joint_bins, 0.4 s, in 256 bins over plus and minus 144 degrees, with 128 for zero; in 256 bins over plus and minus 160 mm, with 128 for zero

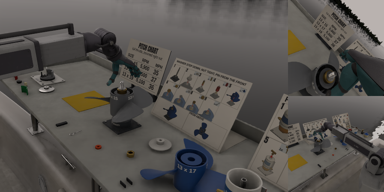R joints 18 93 140 8 -57 -13, 751 -190 1032, 0 0 -100, 99 -13 0, 93, tips 15 -32 109, 21 122 107, 4 124 110, -12 125 107, -29 116 86. Torso joints 694. Base. Camera -207 -883 1470, 79 48 -39, 53 -85 4

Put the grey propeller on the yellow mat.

128 125 127 128 131 127 255 128 132 131 128 127 128 128 127 128 128 127 129 128 127 129 128 128 128 128
